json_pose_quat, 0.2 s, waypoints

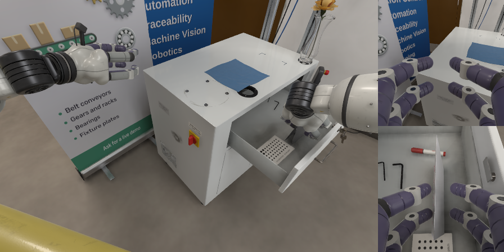R 920 -303 758, 54 -37 -76, -57 -82 0, 36, tips 29 -31 234, 29 31 235, -29 31 234, -29 -31 234. L 760 450 1045, 93 -20 -31, -21 -98 0, 32, tips 29 29 235, 29 -28 235, -29 -28 235, -29 29 235. Camera 149 23 1401, 67 20 -71, 29 -96 0
{"right": {"position": [0.920, -0.303, 0.758], "rotation": [0.103, 0.895, -0.277, 0.334], "gripper": 0.036, "thumb": [0.029, -0.031, 0.234], "index": [0.029, 0.031, 0.235], "middle": [-0.029, 0.031, 0.234], "ring": [-0.029, -0.031, 0.234]}, "left": {"position": [0.760, 0.450, 1.045], "rotation": [0.062, 0.806, -0.084, 0.583], "gripper": 0.032, "thumb": [0.029, 0.029, 0.235], "index": [0.029, -0.028, 0.235], "middle": [-0.029, -0.028, 0.235], "ring": [-0.029, 0.029, 0.235]}}

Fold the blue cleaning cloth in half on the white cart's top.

{"right": {"position": [0.920, -0.303, 0.778], "index": [0.029, 0.031, 0.234], "middle": [-0.029, 0.032, 0.234]}, "left": {"position": [0.767, 0.442, 1.040], "rotation": [0.060, 0.806, -0.085, 0.582], "thumb": [0.029, 0.028, 0.235], "index": [0.029, -0.029, 0.235], "middle": [-0.029, -0.029, 0.235]}}
